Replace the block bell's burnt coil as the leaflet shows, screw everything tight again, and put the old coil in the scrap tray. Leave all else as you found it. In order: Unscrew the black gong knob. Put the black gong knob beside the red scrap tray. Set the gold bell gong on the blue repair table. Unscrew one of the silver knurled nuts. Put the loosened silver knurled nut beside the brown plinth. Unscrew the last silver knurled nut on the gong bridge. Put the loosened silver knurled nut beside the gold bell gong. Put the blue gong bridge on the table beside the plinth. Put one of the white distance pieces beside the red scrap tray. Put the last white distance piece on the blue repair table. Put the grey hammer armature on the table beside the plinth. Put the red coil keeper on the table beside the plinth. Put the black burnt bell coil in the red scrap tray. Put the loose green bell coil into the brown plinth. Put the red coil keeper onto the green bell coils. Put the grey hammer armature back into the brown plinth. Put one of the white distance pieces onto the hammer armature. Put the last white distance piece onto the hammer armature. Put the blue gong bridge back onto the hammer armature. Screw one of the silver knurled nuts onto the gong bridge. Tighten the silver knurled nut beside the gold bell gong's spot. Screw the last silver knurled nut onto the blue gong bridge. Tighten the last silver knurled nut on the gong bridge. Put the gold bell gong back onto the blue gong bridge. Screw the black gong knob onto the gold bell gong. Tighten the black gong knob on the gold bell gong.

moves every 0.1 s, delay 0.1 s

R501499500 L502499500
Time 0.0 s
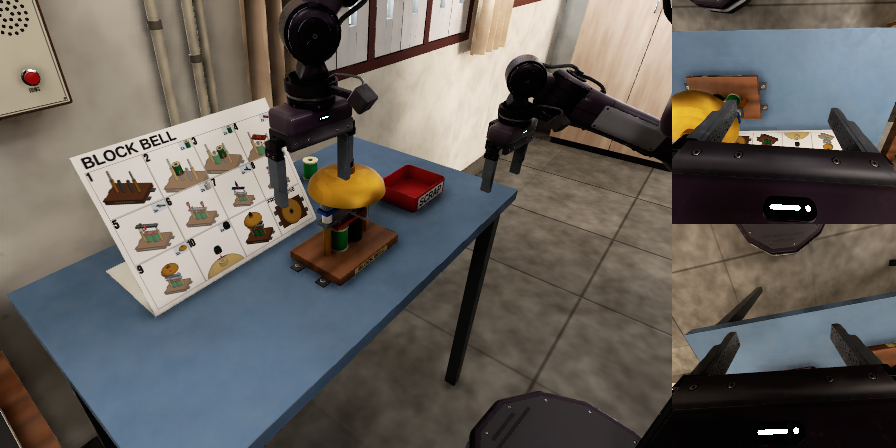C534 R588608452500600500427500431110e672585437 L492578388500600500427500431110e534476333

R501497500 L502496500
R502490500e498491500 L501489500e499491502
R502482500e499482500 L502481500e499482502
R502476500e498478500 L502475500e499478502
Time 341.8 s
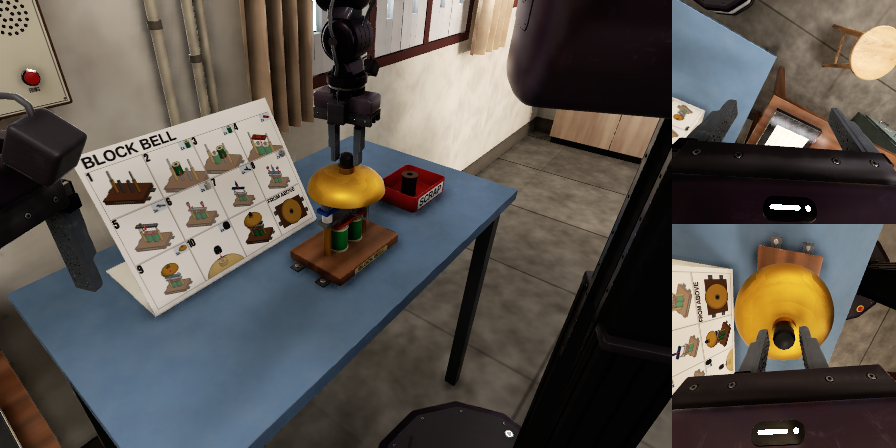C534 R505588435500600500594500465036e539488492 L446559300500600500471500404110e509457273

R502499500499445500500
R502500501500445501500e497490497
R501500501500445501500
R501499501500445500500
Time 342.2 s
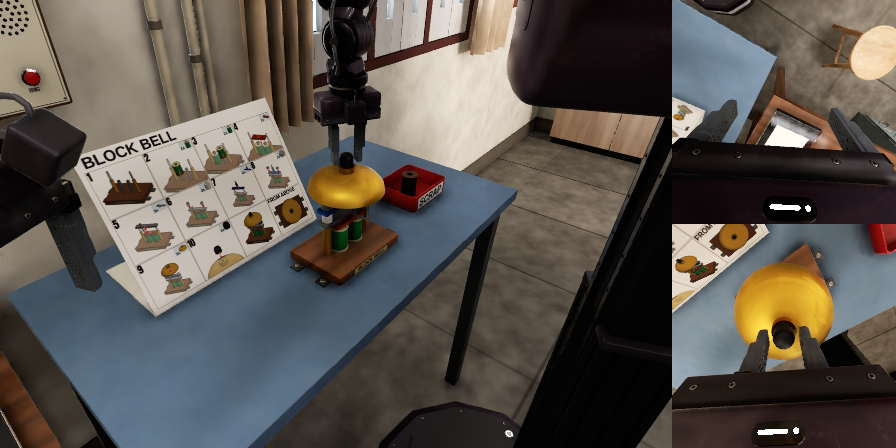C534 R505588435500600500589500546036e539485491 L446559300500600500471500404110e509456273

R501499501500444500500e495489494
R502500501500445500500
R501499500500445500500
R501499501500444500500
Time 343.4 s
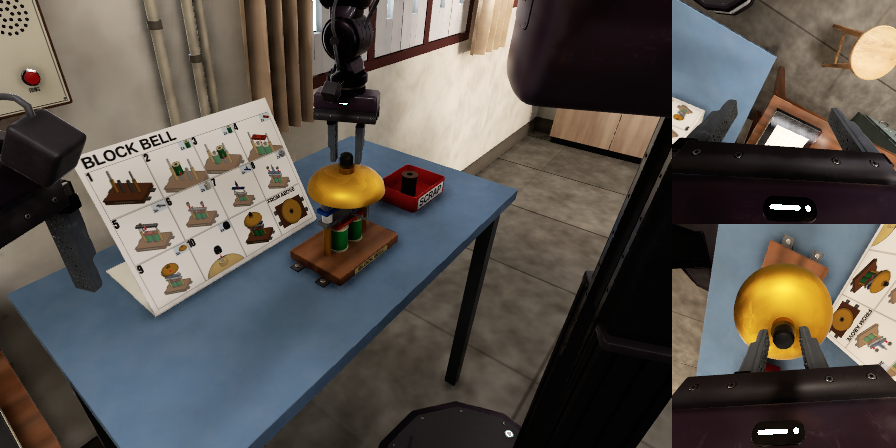C534 R505588435500600500401500512036e537478488 L446559300500600500471500404110e509456273

R501500501500449500500
R501500500500468500500
R501500500500493500500
R501500500500521500500
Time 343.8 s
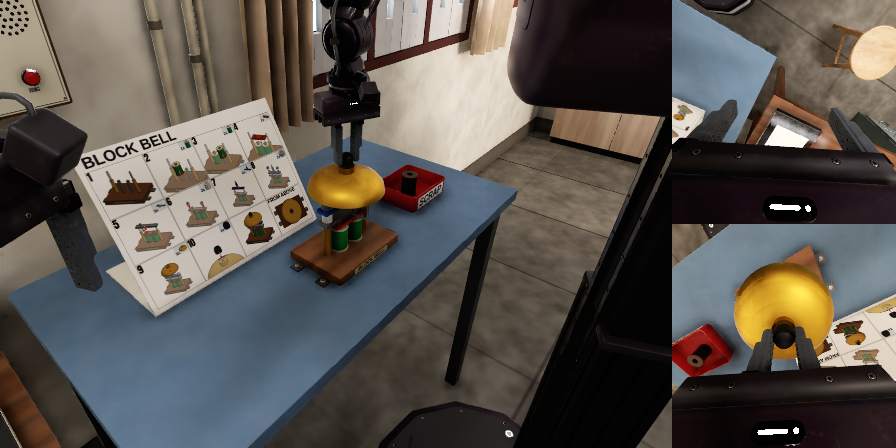C534 R505588435500600500411500455025e536477488 L446559300500600500471500404110e509456273

R501500500500544500500
R501500500500554500500e502510504
R501500500500556500500
R501500500500556500500
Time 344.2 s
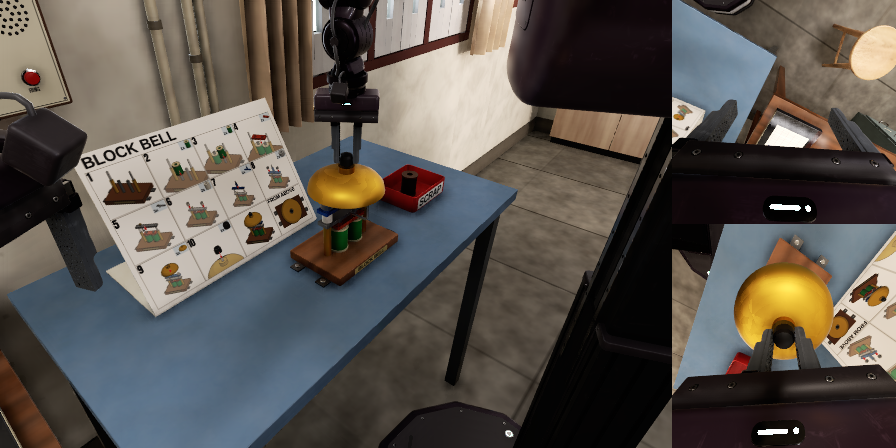C534 R505588435500600500402500518025e537480489 L446559300500600500471500404110e509457273

R501500501500555500500e502510503
R501500501500555500500
R501500501500555500500
R501500501500555501500e502509502
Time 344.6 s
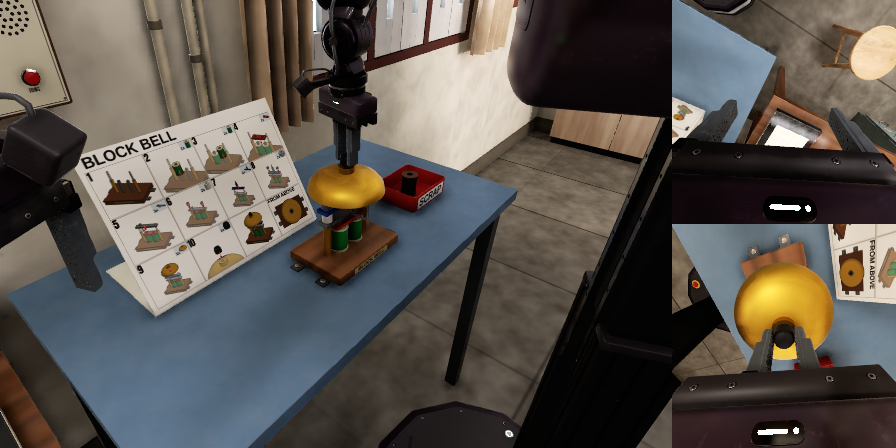C534 R505588435501600500448500585025e539485491 L446559300500600500471500404110e509457273

R501500501500555501500
R501500501500555500500
R501500501500555500500
R501500501500555500500e500507500
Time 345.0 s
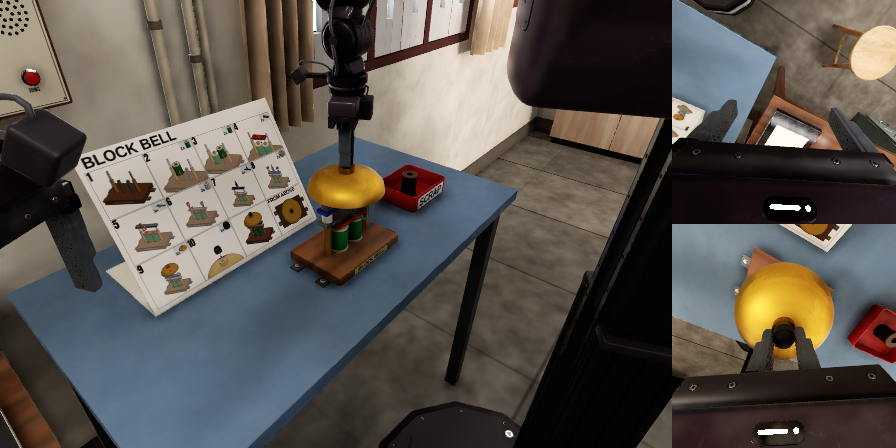C534 R505588435500600500529500596025e540489492 L446559300500600500471500404110e509457273

R501500502500555500500
R501500502500555500500
R501500502501555500500e500508500
R501500502500555500500e498497499
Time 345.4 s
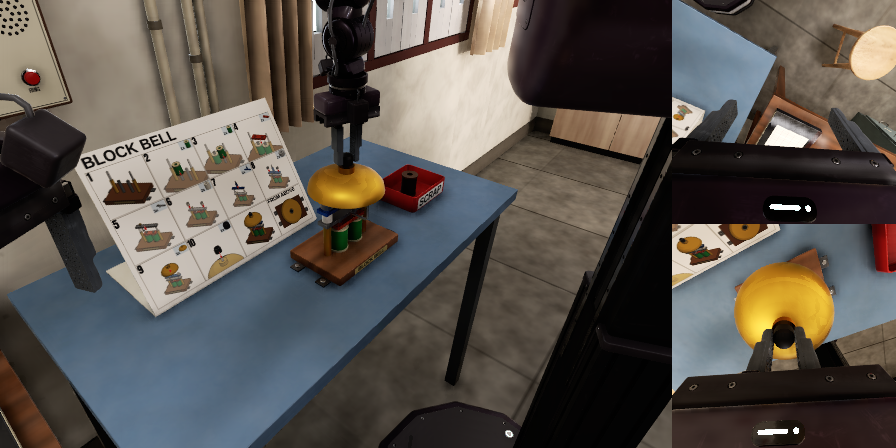C534 R505588434500600500590500543025e542493493 L446559300500600500471500404110e509456273

R501500502500556500500
R501500501501556500500e497502498
R501500501500555500500e497498498
R501500501500555500500e496496497
